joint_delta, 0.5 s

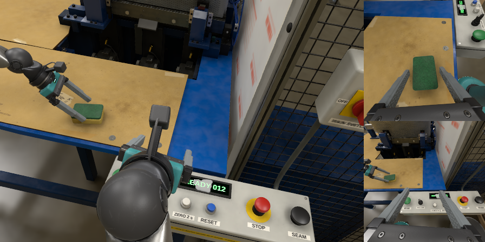R joints 60 53 -25 133 -98 84 29, 393 -92 291, 55 56 -63, 66 -75 -9, 80. L joints 73 100 -98 120 -87 29 -19, 360 323 43, 54 -35 -77, -54 -84 0, 80. Torso joints 281. Camera 220 -332 695, 44 51 -74, 82 -56 10

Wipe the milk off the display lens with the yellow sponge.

L480466483478465464526500
